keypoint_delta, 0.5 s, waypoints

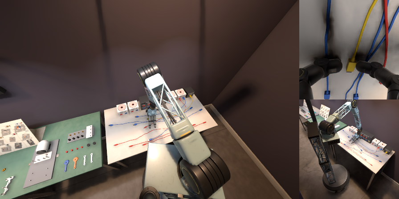R -4 1084 551, -19 96 -18, 26 -13 -96, 24, tips 0 -25 158, 30 123 159, 0 23 160, -30 125 157. Base. Head 6 53. Camera 1993, 0 80 61, 100 0 0

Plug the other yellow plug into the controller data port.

R503502495494499519496503509t500500500i500503498m500500500r500500500
